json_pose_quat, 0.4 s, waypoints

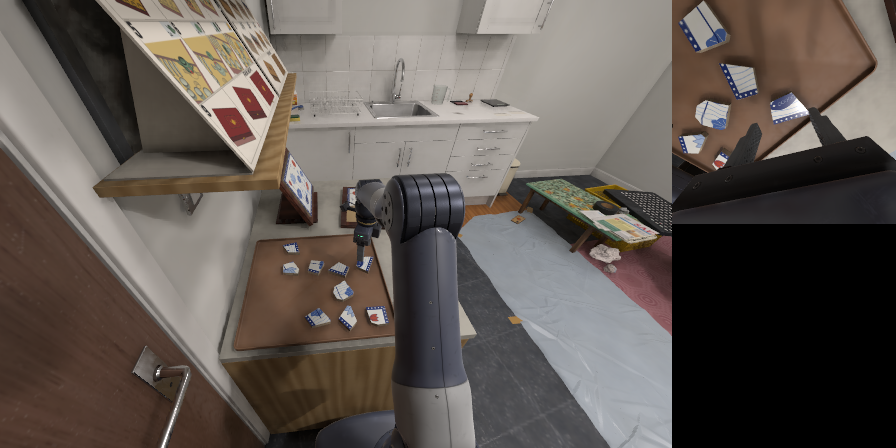R 598 -2 906, 0 0 -100, 89 -46 0, 70. Base. Camera 27 147 1491, 77 -7 -63, -9 -100 0
{"arm": {"position": [0.598, -0.002, 0.906], "rotation": [0.001, 0.855, 0.519, -0.002], "gripper": 0.070}, "base": [0.000, 0.000, 0.000]}

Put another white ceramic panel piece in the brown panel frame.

{"arm": {"position": [0.599, -0.003, 0.905]}, "base": [0.003, 0.037, -0.001]}
